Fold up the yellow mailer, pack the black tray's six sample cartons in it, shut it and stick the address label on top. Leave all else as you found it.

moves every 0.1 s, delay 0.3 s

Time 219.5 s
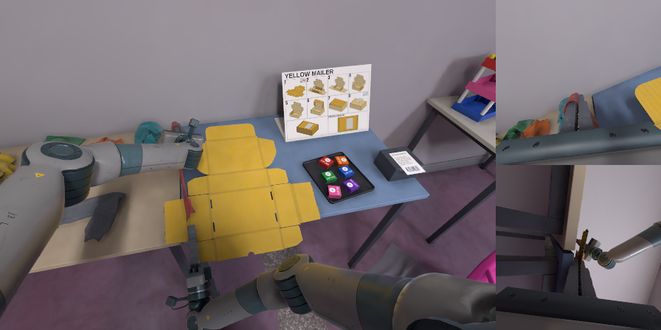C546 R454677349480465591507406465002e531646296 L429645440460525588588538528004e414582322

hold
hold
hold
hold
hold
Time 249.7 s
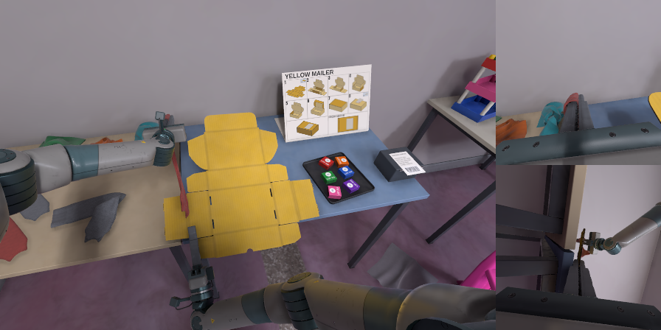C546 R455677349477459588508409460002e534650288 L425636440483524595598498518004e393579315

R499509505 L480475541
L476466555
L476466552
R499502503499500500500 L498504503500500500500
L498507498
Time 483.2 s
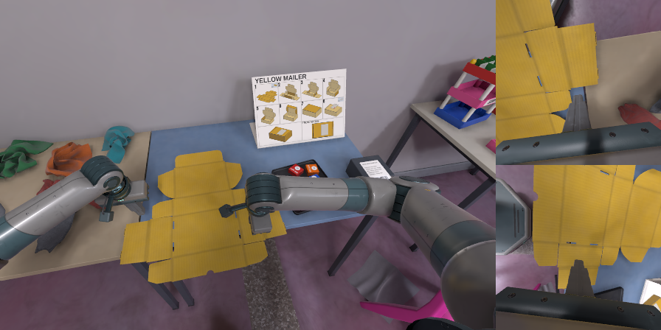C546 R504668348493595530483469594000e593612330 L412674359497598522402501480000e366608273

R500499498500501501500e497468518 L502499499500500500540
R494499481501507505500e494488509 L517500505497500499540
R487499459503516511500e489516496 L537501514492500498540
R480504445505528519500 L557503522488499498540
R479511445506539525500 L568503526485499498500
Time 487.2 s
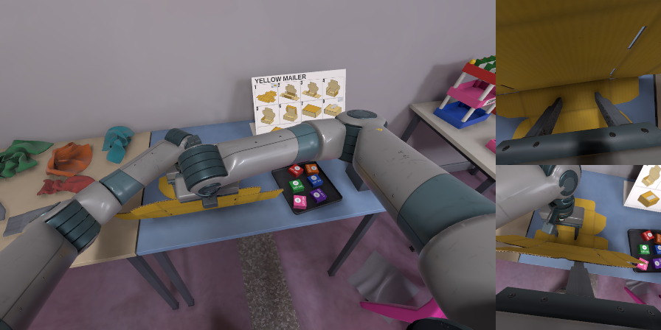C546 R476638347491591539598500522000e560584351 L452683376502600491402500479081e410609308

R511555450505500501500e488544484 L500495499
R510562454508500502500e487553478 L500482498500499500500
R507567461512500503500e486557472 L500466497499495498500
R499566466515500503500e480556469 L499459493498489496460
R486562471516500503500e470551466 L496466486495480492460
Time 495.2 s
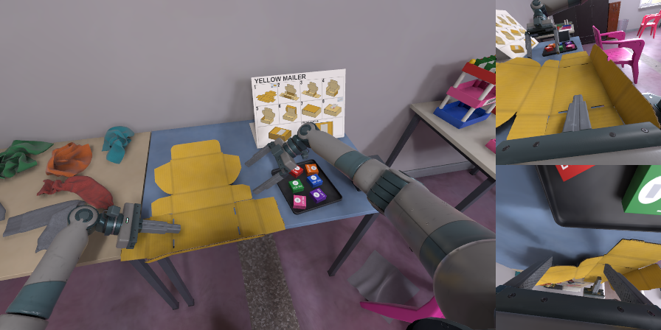C546 R499676398425563482522500403128e582613334 L444681348585549519521501402000e387641250

hold
hold
R498500499500500500500
hold
hold
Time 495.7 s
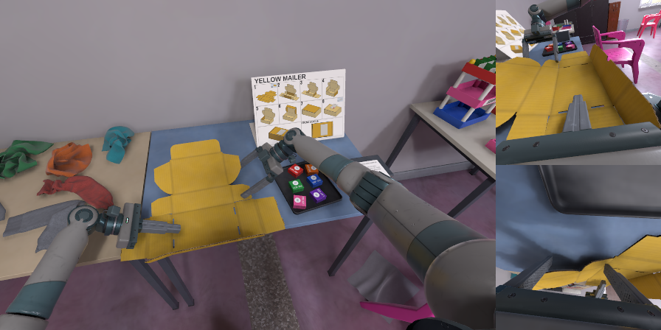C546 R491680397425564483522500402128e577615334 L444681348585549519521501402000e387641250

hold
hold
R498500499
hold
hold
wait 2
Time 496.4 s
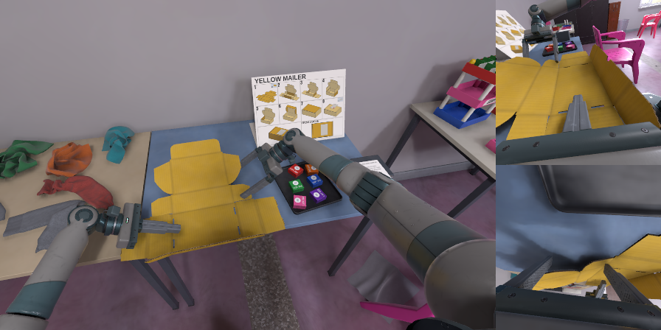C546 R490680397425564483522500402128e577615334 L444681348585549519521501402000e387641250

R499493496500500502500
R498484491499500504500
R497471483498499508500e523502491
R497461475498499510500e531503488
R497459464498499509500e538505483
R498462457499499507500e541506479
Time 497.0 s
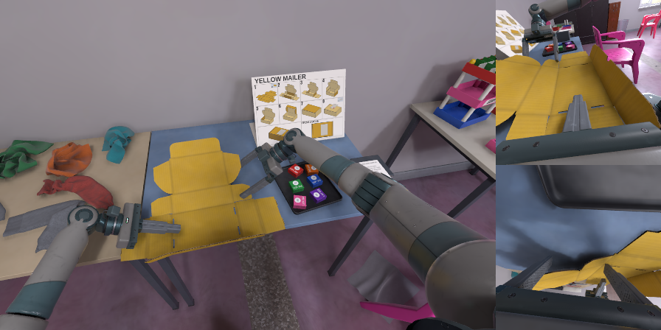C546 R490676395423562483521500402128e581616332 L444681348585549519521501402000e387641250

R497471450
R495479446
R493486443
R492491442
R493494441
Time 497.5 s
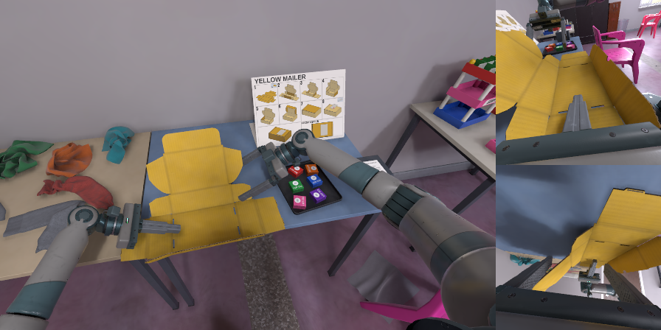C546 R489661378417553482522501402128e599618323 L444681348585549519521501402000e387641250

R494497442
R499503446
R503508453
R506510463
R505510472
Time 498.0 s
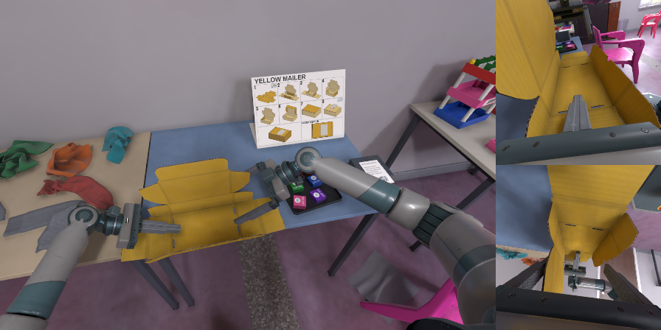C546 R487658353417553482522501402128e612621313 L444681348585549519521501402000e387641250

R503506484
R501503493499499500500
R499500507
R496500519
R492498538
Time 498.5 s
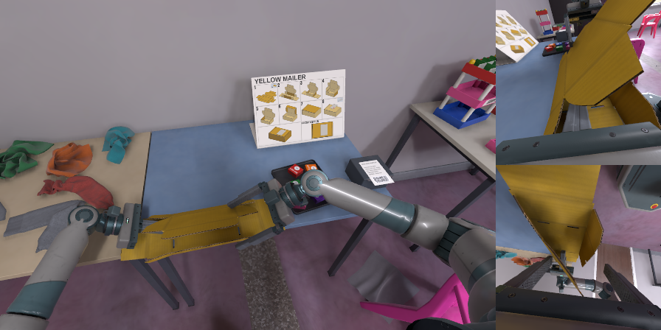C546 R489661340417553482522501402128e617622307 L444681348585549519521501402000e387641251

R488497554500500500462e470496530
R486501566
R485508570
R486514563498500499500
R487518552496501498460
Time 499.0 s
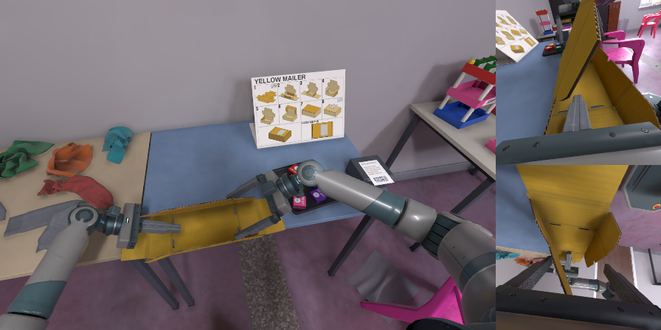C546 R487660354417552481523501403105e607621316 L444681348585549519521501402000e387641251

R490524534492501497460
R494528518488501496484
R497526505487501496500
R499520499489501497500
R500512497493500498500
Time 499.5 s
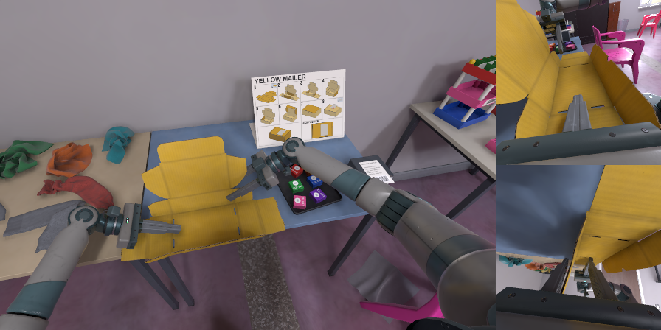C546 R481668377418552477523493403044e586621327 L444681348585549519521501402000e387641250

R500506498497500498460
R500501499501500499460
R500501498503500500485
hold
hold
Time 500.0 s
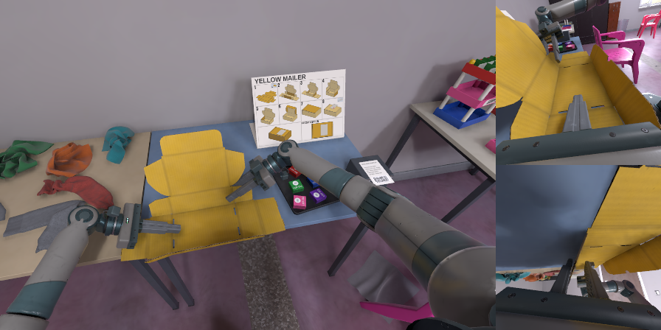C546 R481675377420551470523480405003e581621328 L444681348585549519521501402000e387641250

R499505500
R499508500501500500500
R499509500
hold
hold
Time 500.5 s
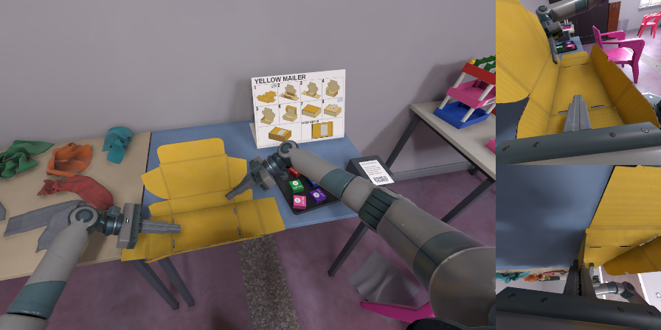C546 R481675377419552471522482404002e582622328 L444681348585549519521501402000e387641251

L493510496
L484505495
L466495493
L451484494
L438477502499499502500
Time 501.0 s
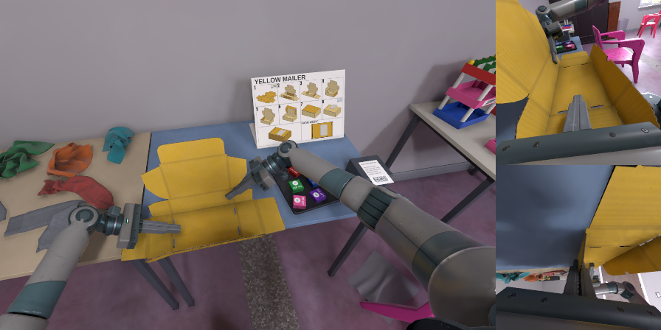C546 R481675377420552471522481404002e581622329 L443681348585550519521501402000e386641251

L435477511
L446485521500499501500
L461493528
L476501538
L487506543
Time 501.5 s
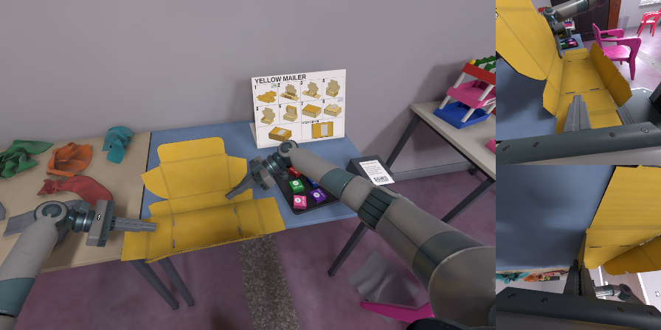C546 R481674377420552471523481404002e582622328 L420675348583552519522500403000e376632253

L501508539
L514510528
L526513516
L531513507
L527509493
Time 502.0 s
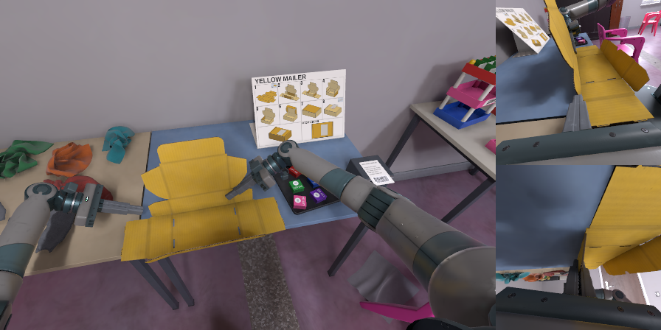C546 R481675376420552471523481404002e582621327 L412676364583552519522500402000e381626272

L519502481
L518496470
L524494466
L535493471
L543494482
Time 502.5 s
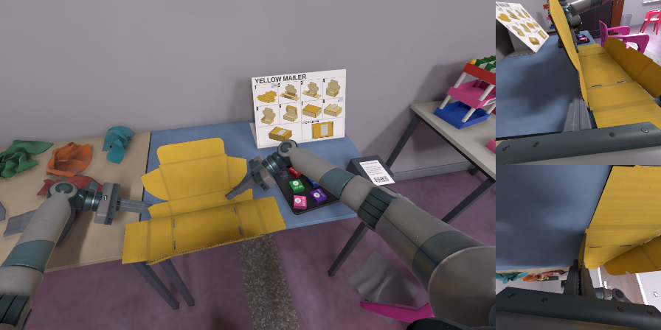C546 R481675376420552469525481405003e581621328 L422679363583553519523500403000e383631265

L549497499
L553500513
L549501522
L544501524
L533503518
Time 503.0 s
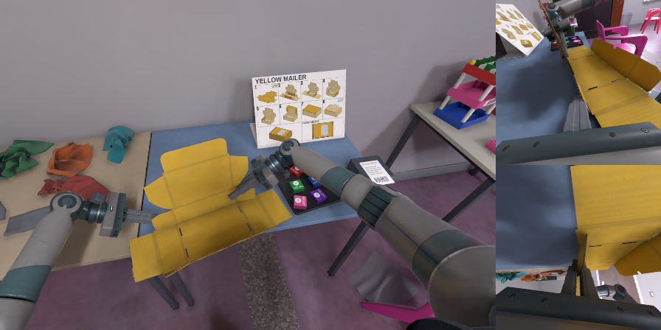C546 R485674377420552468526482405008e583621329 L432677354582554520523500403000e384636257

L508501506
L501496492
L499491480
L496483463e480503465
L491476449e472501453
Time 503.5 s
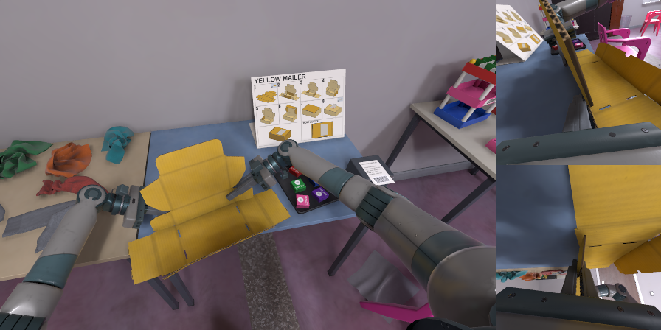C546 R482675376420551468526482405007e581621328 L445678361583553519522500403000e390638263

L477471441
L466468439
L464472438
L470479437
L483488438
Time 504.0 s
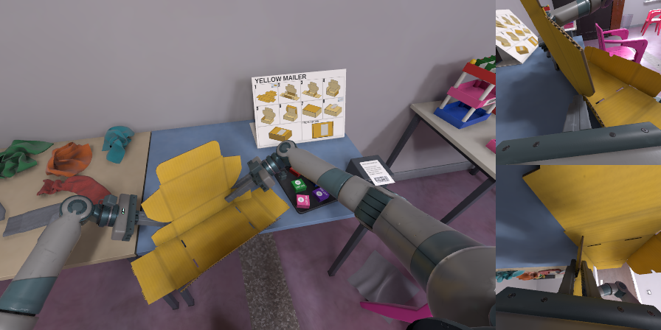C546 R481674374420550467528482406015e580622328 L441670344582553521524501403000e378637243

L493496444
L503510458
L510525475
L515537487
L517543493
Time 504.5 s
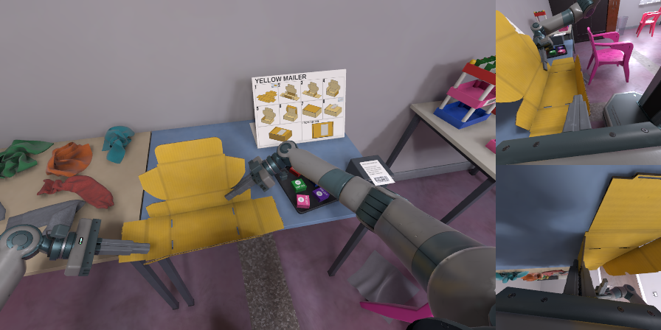C546 R481675376419551470524482405002e582622328 L432663318582553520523501403000e369632219

L513537499
L505526507
L492510520
L484498531
L486491540
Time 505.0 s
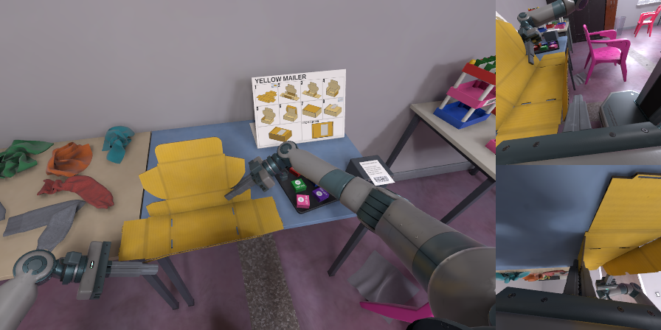C546 R481675376419551471523482404002e582622327 L437679314583552519523500403000e375637217

L495490543
L511492541
L526494535
L539496523
L545498512
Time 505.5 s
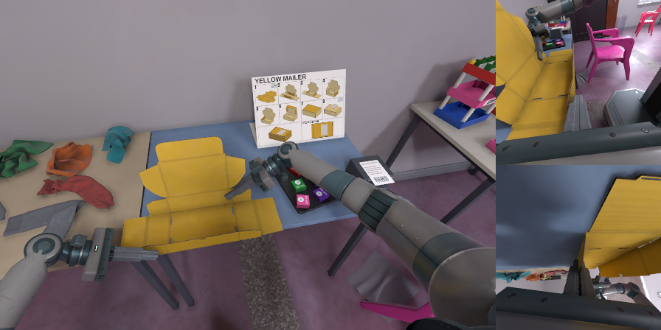C546 R481675377419551472521482404003e583622327 L433678328583552519522500402000e377637233

L543500502
L537502496
L520503491
L508501494
hold
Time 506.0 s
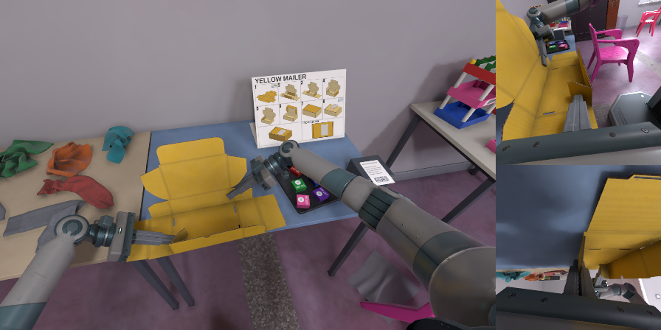C546 R481675377419552471523483404002e582622327 L448677335583553518522500402000e383641238

hold
hold
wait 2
L501501499
hold
hold
